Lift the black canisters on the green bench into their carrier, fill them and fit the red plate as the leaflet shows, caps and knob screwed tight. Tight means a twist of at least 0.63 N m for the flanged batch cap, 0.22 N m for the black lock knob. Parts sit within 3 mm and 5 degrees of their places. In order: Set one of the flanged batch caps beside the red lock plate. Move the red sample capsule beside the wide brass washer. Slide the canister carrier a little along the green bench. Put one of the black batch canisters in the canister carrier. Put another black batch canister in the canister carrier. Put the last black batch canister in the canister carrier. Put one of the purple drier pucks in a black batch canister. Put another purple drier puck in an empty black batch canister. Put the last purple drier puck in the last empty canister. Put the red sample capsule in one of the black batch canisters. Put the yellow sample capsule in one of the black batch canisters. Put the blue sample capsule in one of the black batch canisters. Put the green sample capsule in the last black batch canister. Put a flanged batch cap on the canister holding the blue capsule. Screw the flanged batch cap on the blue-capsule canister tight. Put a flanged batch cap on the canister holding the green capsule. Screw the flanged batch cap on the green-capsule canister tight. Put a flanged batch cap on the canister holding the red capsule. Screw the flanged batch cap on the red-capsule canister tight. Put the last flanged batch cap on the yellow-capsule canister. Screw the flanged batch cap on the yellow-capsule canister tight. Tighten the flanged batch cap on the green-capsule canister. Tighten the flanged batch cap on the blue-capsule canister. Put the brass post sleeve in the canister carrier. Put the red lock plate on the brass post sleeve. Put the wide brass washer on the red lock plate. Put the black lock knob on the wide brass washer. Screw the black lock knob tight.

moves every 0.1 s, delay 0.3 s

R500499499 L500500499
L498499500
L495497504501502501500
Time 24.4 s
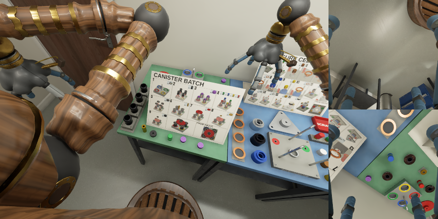C555 R605620385500600500405500531195t500390679i609500679m500609679r391500679e641590296 L390609337500600500595500469195t500610679i610500679m500390679r390500679e489551364

L489494512502506503500
L482491521503510505500e498509502
L476488530504513507500e495511503
L471485539505516509500e494509503
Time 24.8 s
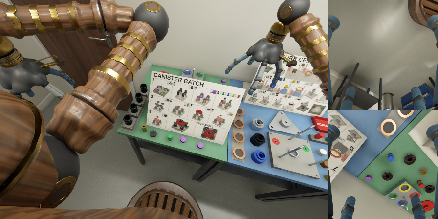C555 R605620385500600500405500531195t500390679i609500679m500609679r391500679e641590296 L388608340498600501594503465195t500610679i610500679m500390679r390500679e488550364

L468480546505519511500e493509503
L467477553505522512500e492511504
L469474559505525513500e489514505
L471472564505527514500e489514505
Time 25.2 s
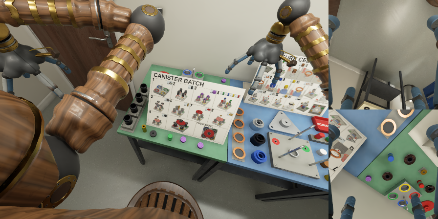C555 R605620385500600500405500531195t500390679i609500679m500609679r391500679e641590296 L376601358486599509581516444195t500610679i610500679m500390679r390500679e485553366

L475473567504529515500e487516505
L481473570503530515500e487516504
L487475570503530515500e487515504
L493478569502530514500e488514504
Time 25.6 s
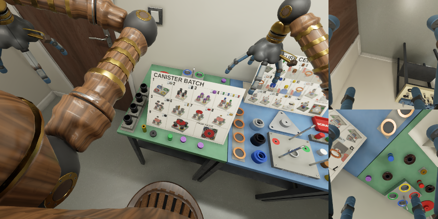C555 R605621385500600500405500531195t500390679i609500679m500609679r391500679e641591296 L363590387474594522547532418195t500610679i610500679m500390679r390500679e478560368

L498481566502529513500e487512503
L503487560501527512500e487515503
L506490554500525511500e489515502
L509495548500523510500e489514502
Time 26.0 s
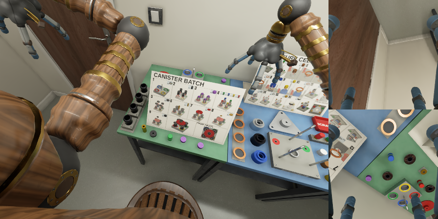C555 R605620385500600500405500531195t500390679i609500679m500609679r391500679e641590295 L359580418468588535499537407195t500610679i610500679m500390679r390500679e471564370

L510497541501520508500e492512501
L510499532501517506500e493509501
L508500524500513505500
L506500516500509503500
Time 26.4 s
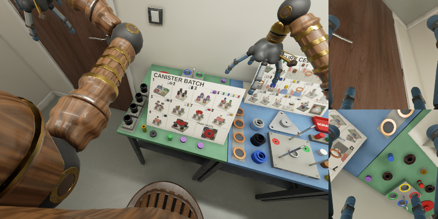C555 R605620385500600500405500531195t500390679i609500679m500609679r391500679e641590295 L362577440470585544463532413195t500610679i610500679m500390679r390500679e465569371

L504499508501505501500
hold
hold
hold
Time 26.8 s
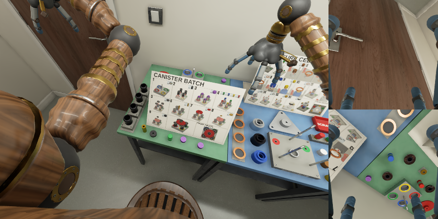C555 R605620385500600500405500531195t500390679i609500679m500609679r391500679e641590295 L365578449472584547449529419195t500610679i610500679m500390679r390500679e463570371

hold
hold
L500498497
hold
hold
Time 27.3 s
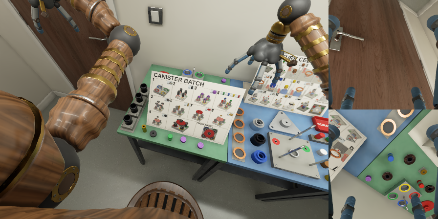C555 R605620385500600500405500531195t500390679i609500679m500609679r391500679e641590295 L365578449472583548449529419195t500610679i610500679m500390679r390500679e464570372

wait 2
L499498498
L498496498501499500500e497505500
L496494498502498500500e493505501
L493493497503498499500e492504501
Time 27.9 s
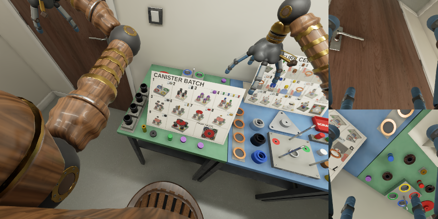C555 R605620385500600500405500531195t500390679i609500679m500609679r391500679e641590295 L365577449472583548449529419195t500610679i610500679m500390679r390500679e464570372

L491491497503498499500e490504501
L489490497503497499500e487506501
L489488497504496499500e486507501
L487487496505496499500e484508501
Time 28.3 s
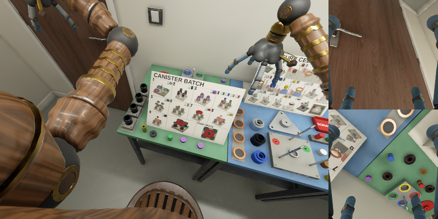C555 R605620385500600500405500531195t500390679i609500679m500609679r391500679e641590295 L362574448472582550452533419195t500610679i610500679m500390679r390500679e460571372

L486485496506496498500e481507501
L485485495506496498500e481509500
L485484495506496498500e479508500
L486484494506496498500e477511499
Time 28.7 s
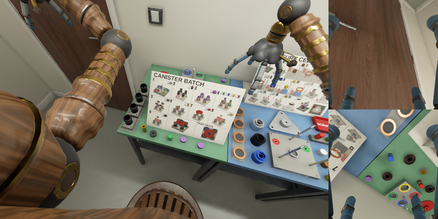C555 R605620385500600500405500531195t500390679i609500679m500609679r391500679e641590295 L356569447470579553458539418195t500610679i610500679m500390679r390500679e453574372

L486483494506496498500e476512498
L486484494506496497500e472510498
L487484494506496497500e472513496
L489483493506497498500e471513495
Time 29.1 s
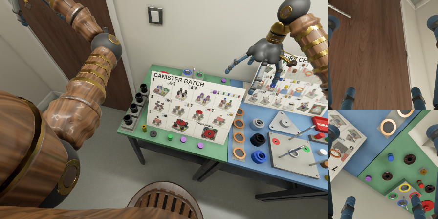C555 R605620385500600500405500531195t500390679i609500679m500609679r391500679e641590295 L350562446468575558465547419195t500610679i610500679m500390679r390500679e442578372

L490483494506499499500e471513494
R500500498 L493483495505500500500e470513493
L496481496505502501500e469511492
L501478498504505503500e469509491
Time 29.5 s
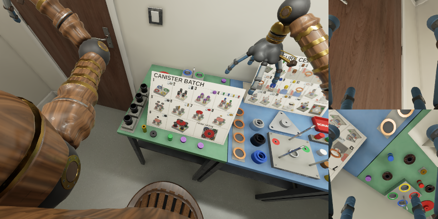C555 R605620385500600500405500531195t500390679i609500679m500609679r391500679e641590295 L345555444467571562471555422195t500610679i610500679m500390679r390500679e429583370

L507475501503508506500e470506491
L513474504502510509500e473505491
L519472507502513512500e476502492
L524471510501516514500e478500492
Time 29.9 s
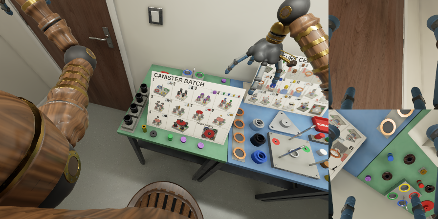C555 R605620385500600500405500531195t500390679i609500679m500609679r391500679e641590295 L345546444467567567463556426195t500610679i610500679m500390679r390500679e415586367

L529473512499518516500e480497493
L533477512498518518500e481497493
L536482512498519518500e480498492
L538488512497520518500e481498492
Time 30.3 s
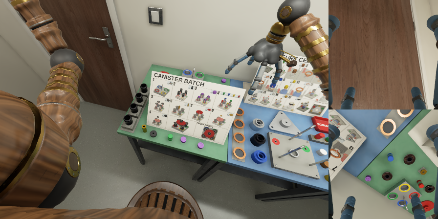C555 R605620385500600500405500531195t500390679i609500679m500609679r391500679e641590295 L355535450469560574437545437195t500610679i610500679m500390679r390500679e404586363

L539495511495520518500e482497492
L539503510494520517500e482498491
L538511509493520516500e482498491
L536518507491519515500e483498491
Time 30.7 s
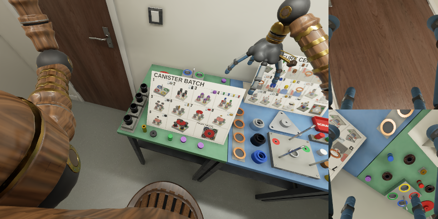C555 R605620385500600500405500531195t500390679i609500679m500609679r391500679e641590295 L371530456473557577413519455195t500610679i610500679m500390679r390500679e395585359

L535524505490519514500e483498490
L533530503489519513500e484499490
L529536501488519512500e483499489
L526541498487518511500e484499489
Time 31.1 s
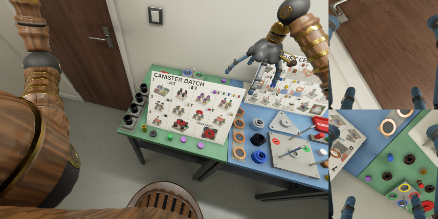C555 R605620385500600500405500531195t500390679i609500679m500609679r391500679e641590295 L387539460480562576402492481195t500610679i610500679m500390679r390500679e386584355

L523544495487517510500e485499489
L521546492487517509500e485499489
L517548489486516507500e486500489
L514549486485515506500e488500490
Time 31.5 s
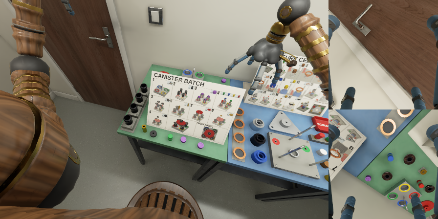C555 R605620385500600500405500531195t500390679i609500679m500609679r391500679e641590295 L399559459486573567404473510195t500610679i610500679m500390679r390500679e378584349

L511550484485514505500e488498490
L508549482485513504500e488499489
L506548480486513503500e489499490
L504546478486512502500e490501490
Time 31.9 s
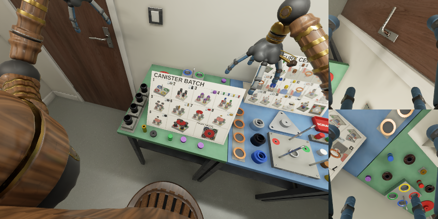C555 R605620385500600500405500531195t500390679i609500679m500609679r391500679e641590295 L405582453490585552413468537195t500610679i610500679m500390679r390500679e371585343

L502544477486510501500e492500492
L501541476487509501500e492499492
L500538475488508500500e493499493
L499535475488507499500e494501493
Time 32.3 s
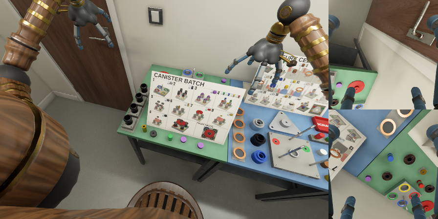C555 R605620385500600500405500531195t500390679i609500679m500609679r391500679e641590296 L406604444494594534422474557195t500610679i610500679m500390679r390500679e366585337

L499532476489506499500e495501494
L498528478490505499500e496500495
L499524479491505499500e497500496
L499521480492504499500e497501496
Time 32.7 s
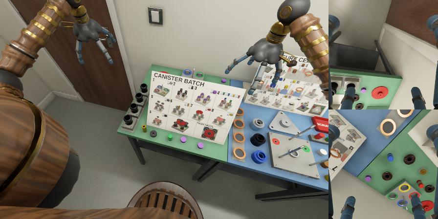C555 R605620385500600500405500531195t500390679i609500679m500609679r391500679e641590296 L406621433497598518429485569195t500610679i610500679m500390679r390500679e361586333

L499519482493504499500e498500498
L499515485494503499500e499500499
L499511488496502499500e499500499
L499508490497501499500
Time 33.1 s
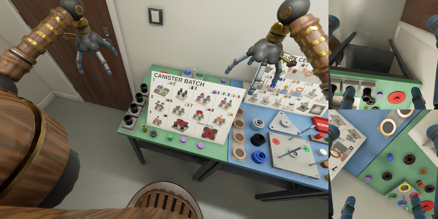C555 R605620385500600500405500531195t500390679i609500679m500609679r391500679e641590296 L405632424499600506434495575195t500610679i610500679m500390679r390500679e359586329

L500504493497501500500
L500502496
L501500498
hold
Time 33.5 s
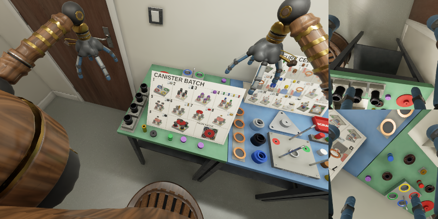C555 R605620385500600500405500531195t500390679i609500679m500609679r391500679e642590296 L404636420500600500436500577195t500610679i610500679m500390679r390500679e358586328

hold
hold
R501497499e498497502 L500496498e501496502
R501492499e498492502 L500491498e501491502
R501486498e498486502 L501485499e502486503
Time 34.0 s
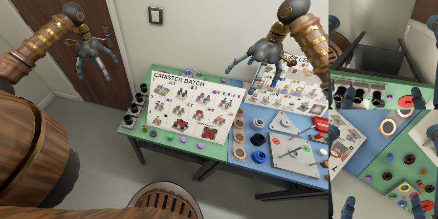C555 R605620385500600500405500531195t500390679i609500679m500609679r391500679e641590296 L404637420500600500436500577195t500610679i610500679m500390679r390500679e358586328

R500480498e498481502 L501480499e503482503
R500475498e498477503 L501475498e502478503
R501475498e498477503 L501474498e502478503
R501476498e498478503 L501475499e502478504
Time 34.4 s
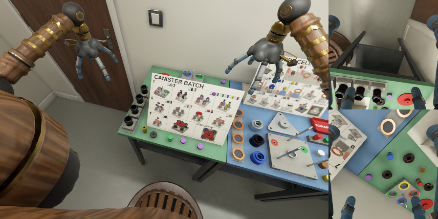C555 R605620385500600500405500531195t500390679i609500679m500609679r391500679e641590296 L404636420500600500436500577195t500610679i610500679m500390679r390500679e358586328

R501480499e498480502 L501479499e503481503
R501481499e498480502 L501481499e503481503
R500478498e498478502 L501478499e502479503
R500478498e499478502 L501477498e502479503
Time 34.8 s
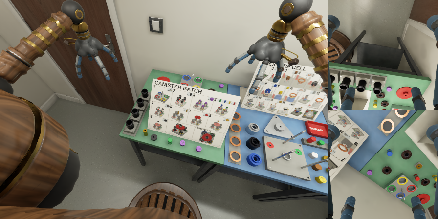C555 R605618385500600500405500531195t500390679i609500679m500609679r391500679e641589296 L404635420500600500436500577195t500610679i610500679m500390679r390500679e358585328

R501481498e498480502 L501480498e502482503
R501481498e498481502 L500481498e502482503
R501481499e498481502 L500480499e502482503
R501482499e498482502 L501481499e502482503
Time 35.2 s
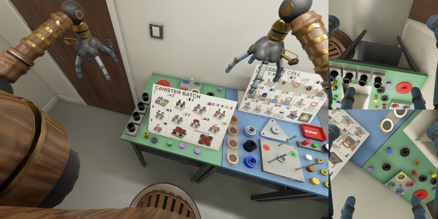C555 R605618385500600500405500531195t500390679i609500679m500609679r391500679e642589296 L404635420500600500436500577195t500610679i610500679m500390679r390500679e358585328

R500482498e498482502 L501482498e503483503
R500480498e498480502 L501480498e503481503
R501481498e498480502 L501480498e502480503
R501487498e498484501 L501485498e503484502
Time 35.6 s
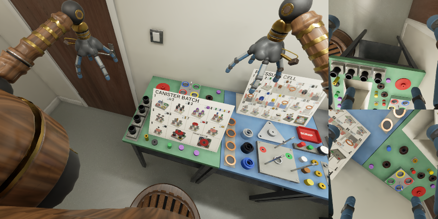C555 R605618385500600500405500531195t500390679i609500679m500609679r391500679e641589296 L404635419500600500436500577195t500610679i610500679m500390679r390500679e358585328

R501493498e498491501 L501492499e503492503
Le502498503
hold
hold
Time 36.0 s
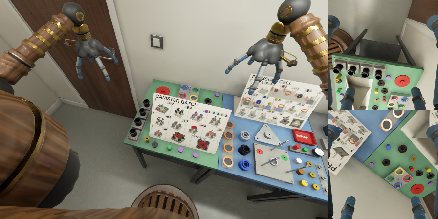C555 R605620385500600500405500531195t500390679i609500679m500609679r391500679e641591295 L404637420500600500436500577195t500610679i610500679m500390679r390500679e358586328

hold
hold
B502496496
B507484487
L503498499500500500500 B512470476
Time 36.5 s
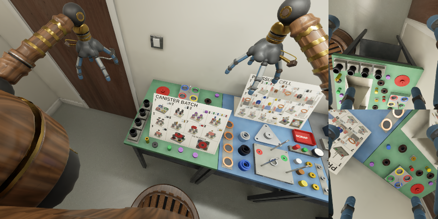C555 R605620385500600500405500531195t500390679i609500679m500609679r391500679e642590295 L404637420500600500436500577195t500610679i610500679m500390679r390500679e358586328

L509497499 B516459467
R510503499 B519452461
B519452461
B517458466
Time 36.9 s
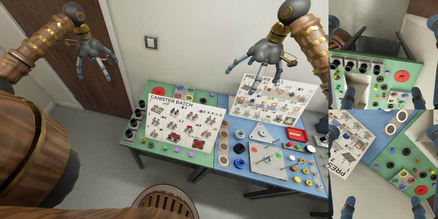C555 R608619385501600500405501531195t500390679i609500679m500609679r391500679e649590293 L406637420501600500436501577195t500610679i610500679m500390679r390500679e366586331

B512469474
B506483485
hold
hold
